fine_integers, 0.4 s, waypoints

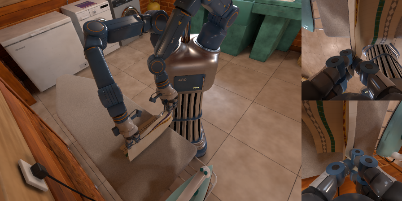R 588 -305 1006, 30 18 -94, 66 67 34, 0, tips 0 -3 115, 21 3 117, -21 2 116. L 416 -132 1006, 24 24 -94, -66 -67 -34, 0, tips 0 7 117, 18 -4 118, -17 -5 118. Camera 911 -173 1586, -68 -7 -73, 1 100 -10
58834,-30499,100641,11222,26712,4270,0,0,-264,11460,2078,302,11701,-2130,199,11640,41614,-13236,100644,-26035,10723,-1963,0,0,680,11686,1828,-403,11768,-1734,-540,11839

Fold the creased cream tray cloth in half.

58955,-30856,100693,11239,26687,4246,0,0,953,10527,1520,-804,11049,-1500,-761,11077,41664,-13385,100708,-26009,10781,-1904,0,0,-927,10497,1519,770,10976,-1504,842,10998
